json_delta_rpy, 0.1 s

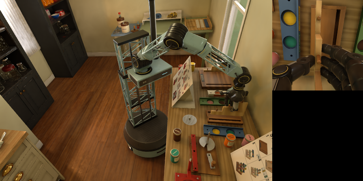R 727 320 149, 0 0 -100, -77 63 0, 7, tips 0 -16 175, 30 14 178, 0 14 178, -30 15 177. Base. Camera 1201 -566 1084, -71 29 -64, 47 87 -12

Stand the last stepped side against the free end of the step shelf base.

{"arm": {"position": {"x": -6.2, "y": 5.1, "z": 6.3}, "rotation": {"roll": -0.2, "pitch": -0.2, "yaw": 0.0}, "grip": 0.00}}
